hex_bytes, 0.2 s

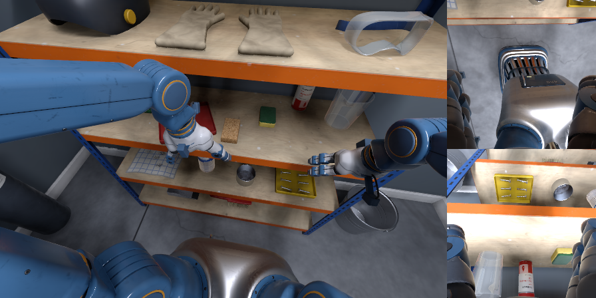R 308 416 249, 4 94 34, -98 -2 17, 115, tips 0 -72 116, 15 70 117, -15 70 117. L -66 386 278, 15 98 11, 98 -13 -14, 115, tips 0 72 116, 15 -71 117, -15 -71 117. Camera 554, 0 79 61, 100 0 0

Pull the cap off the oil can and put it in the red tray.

8257FF8798008008000008008008008008008008008008007F57EF882800800800000800800800800800800800800800
